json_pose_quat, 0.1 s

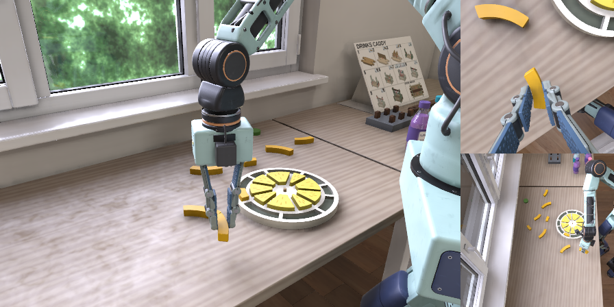R 392 -11 85, 0 0 -100, -86 -50 0, 19. Base. Camera 192 501 466, 31 -85 -42, -94 -34 0
{"arm": {"position": [0.392, -0.011, 0.085], "rotation": [0.001, -0.867, 0.499, -0.002], "gripper": 0.019}, "base": [0.000, 0.000, 0.000]}

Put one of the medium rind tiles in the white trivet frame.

{"arm": {"position": [0.372, -0.054, 0.089], "rotation": [0.001, -0.879, 0.476, -0.002], "gripper": 0.013}}
